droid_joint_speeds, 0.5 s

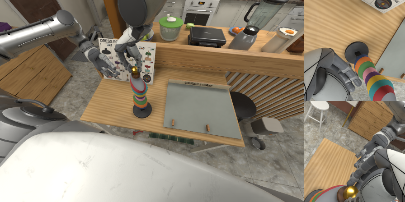R joints 144 23 -107 114 137 -22 5, 402 191 375, 0 -18 -98, 7 98 -18, 21, tips 15 30 136, 26 67 137, 7 68 137, -11 44 71. L joints 22 88 -18 116 137 -81 99, 430 315 300, -35 -93 -10, -7 -8 99, 27, tips 14 -24 135, 25 -68 137, 7 -66 137, -11 -43 72. Torso joints 813. Base. Camera 118 26 656, 49 16 -86, 31 -95 0

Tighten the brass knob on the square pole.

[0.00, 0.00, 0.01, 0.00, -0.03, 0.00, 0.03, 0.94, 0.000, 0.000, 0.000, 0.000, 0.000, 0.000, 0.000, 0.000, 0.000, 0.000, 0.000, 0.000, -0.01, 0.01, 0.00, 0.00, 0.01, 0.00, -0.01, 0.74, 0.000, 0.000, 0.000, 0.000, 0.000, 0.000, 0.000, 0.000, 0.000, 0.000, 0.000, 0.000, -0.001, 0.000, 0.000, 0.000]
